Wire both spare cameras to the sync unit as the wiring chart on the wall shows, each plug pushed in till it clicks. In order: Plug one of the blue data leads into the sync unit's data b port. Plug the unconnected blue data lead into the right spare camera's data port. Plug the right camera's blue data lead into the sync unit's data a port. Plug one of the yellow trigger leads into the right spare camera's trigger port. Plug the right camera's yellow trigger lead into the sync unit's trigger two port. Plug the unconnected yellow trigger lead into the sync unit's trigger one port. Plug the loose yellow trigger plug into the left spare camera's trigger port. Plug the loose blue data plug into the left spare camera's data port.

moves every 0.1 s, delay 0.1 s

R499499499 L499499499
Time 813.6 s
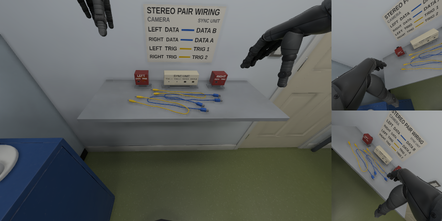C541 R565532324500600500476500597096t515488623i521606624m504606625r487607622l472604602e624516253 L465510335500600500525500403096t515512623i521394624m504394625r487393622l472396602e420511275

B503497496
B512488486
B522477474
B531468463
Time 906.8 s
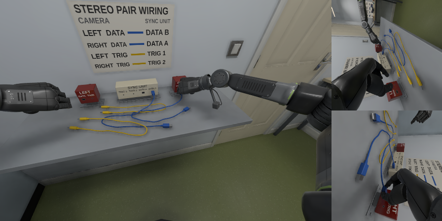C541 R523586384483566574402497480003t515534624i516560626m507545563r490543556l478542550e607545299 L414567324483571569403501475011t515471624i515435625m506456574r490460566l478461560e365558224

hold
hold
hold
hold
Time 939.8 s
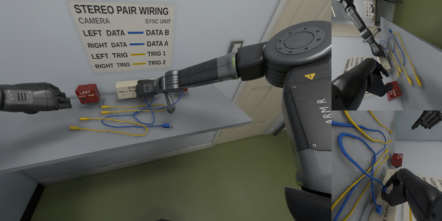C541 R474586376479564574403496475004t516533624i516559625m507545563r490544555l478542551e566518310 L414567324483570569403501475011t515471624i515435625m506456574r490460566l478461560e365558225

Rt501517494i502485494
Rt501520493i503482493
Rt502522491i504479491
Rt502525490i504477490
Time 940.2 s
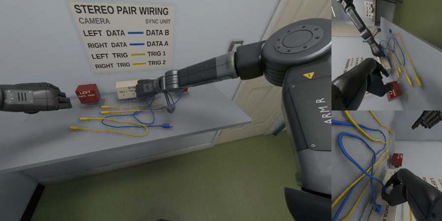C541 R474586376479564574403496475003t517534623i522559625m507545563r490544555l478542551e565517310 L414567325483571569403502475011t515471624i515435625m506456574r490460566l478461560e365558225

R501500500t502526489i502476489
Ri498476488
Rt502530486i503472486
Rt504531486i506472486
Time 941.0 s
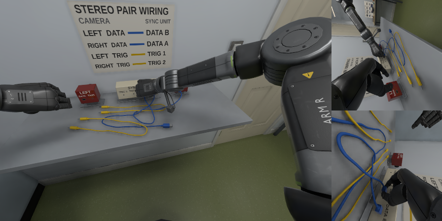C541 R474586377479564574403496475002t516535623i516559624m507545563r490544555l478542551e563517310 L414567325483570569403502475011t515471624i515435625m506456574r490460566l478461560e365558225

R501499506
R501499507
R501499509
R500500510501501500500
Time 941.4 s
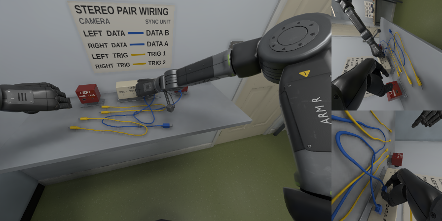C541 R474586378478564574403496475002t517535623i516559624m507545563r490544555l478542551e561515310 L414567325483570569403502475011t515471624i515435625m506456574r490460566l478461560e365558225

R500500510t502529486
R501500510
R502500509
R502500509
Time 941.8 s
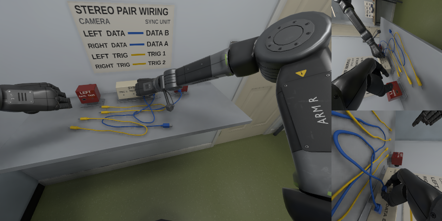C541 R473586379479564574403496475002t517535623i516559624m507545563r490544555l478542551e560515310 L414567325483570569403502475011t515471624i515435625m506456574r490460566l478461560e365558226

R502500506
R502501502
R502501500t501530486
hold
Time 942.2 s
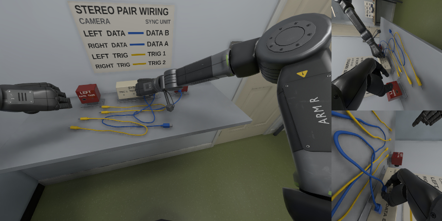C541 R474586378479564574403496476002t516535623i516559624m507545563r490544555l478542551e562517310 L414567325483570569403501475011t515471624i515435625m506456574r490460566l478461560e365558225

R502500501
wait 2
Rt501516495i503484494
Rt500501500i500499500
Rt500499500i500501500
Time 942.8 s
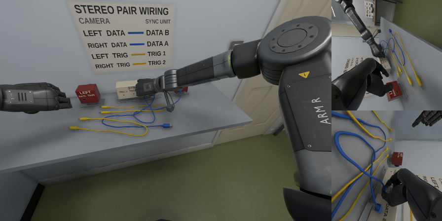C541 R474586378479564574403496476003t516534623i516559625m507545563r490544555l478542551e562517310 L414567325483570569403502475011t515471624i515435625m506456574r490460566l478461560e365558225

Rt500499500i499502500
Rt500499499
Ri500501500
R502498498
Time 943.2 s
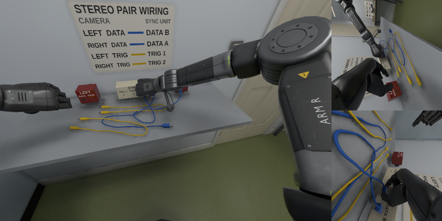C541 R474586378479564574403497476007t516532623i515562625m507545563r490544555l478542551e563517309 L414567324483571569403502475011t515471624i515435625m506456574r490460566l478461560e365558224

R502495497
R502489493
R504483488
R511479484499500500500t500499501m500500501r500499501l500500501
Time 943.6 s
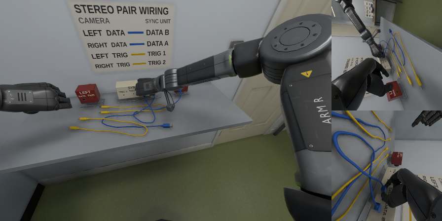C541 R474584377479563574403497476007t516532622i516563625m507545563r490544555l478542551e564514308 L414567324483571569403502475011t515471624i515435625m506456574r490460566l478461560e365558224

R521478483t500498501m500500502r500499502l500499501
R528481486499500499500i500501500m500499507r500498506l500498503e515476480
R530489492t499498501m500499505r500499504l501498506e522489487
R530495498499500499500i499501500m500499507r500498506l501499503e523497492
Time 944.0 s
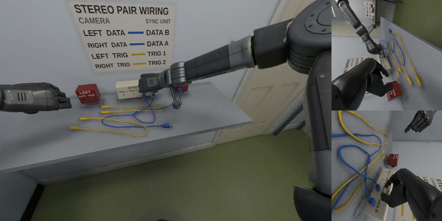C541 R482576371480564574403497476008t516530623i516563625m507544567r490542560l478541553e571506301 L414567324483570569403502475011t515471624i515435625m506456574r490460566l478461560e365558225

R530497500m499500505r500499505l501500502e525502494
R532496499m499500505l500500502e528504493
R536495498499500500500r500500502e534506491
R540493497498500499500r500500501e537508489
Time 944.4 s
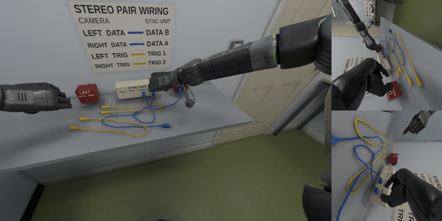C541 R494575371480565573403497476010t515529624i515564625m506543573r490540565l478540557e582508298 L414567324483571569403502475011t515471624i515435625m506456574r490460566l478461560e365558224

R546493497l500500501e541511486
R553493498e546516482
R558493500499500499500l501500501e547519479
R560494500498500499500e545523478
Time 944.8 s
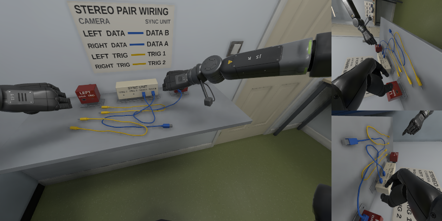C541 R512573370480566572403498476010t515529624i515564625m506543574r490540566l478540558e600514291 L414567325483571569403502475011t515471624i515435625m506456574r490460566l478461560e365558225

R559494501e542528479
R559494500498500499500l500499501e541533478
R559493500e537537479
R559493499499500499500e533539479
